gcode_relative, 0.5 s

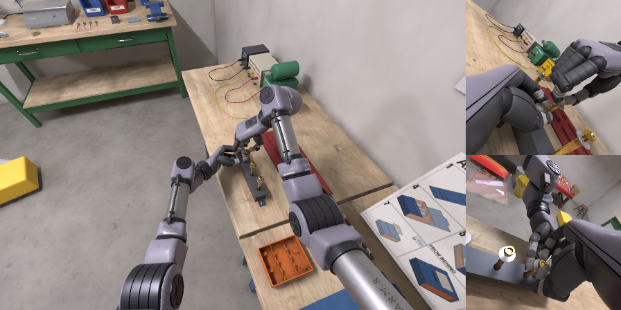R 661 -188 897, 0 0 -100, 19 98 0, 4, tips 16 32 109, 22 58 110, 5 44 74, -11 40 66, -27 37 59. L 660 -182 870, -24 -96 -16, -97 25 0, 5, tips 15 -38 124, 21 -57 125, 5 -58 125, -12 -43 56, -28 -41 51. Base. Head -16 52. Camera 233 -20 1457, 60 -17 -78, -27 -96 0

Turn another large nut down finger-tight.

T1 G91 G1 X0.0 Y0.0 Z0.0 A0.0 B0.0 C-0.5 S0.0
T1 M100 (thumb) 0.9 6.7 -3.2
T1 M100 (index) -1.0 -6.2 -3.8
T1 M100 (middle) 0.0 0.0 -2.7
T1 M100 (ring) 0.3 0.0 -2.4
T1 M100 (little) 0.2 -0.4 -1.8
T2 G91 G1 X0.0 Y0.0 Z0.0 A0.0 B0.0 C0.0 S0.0
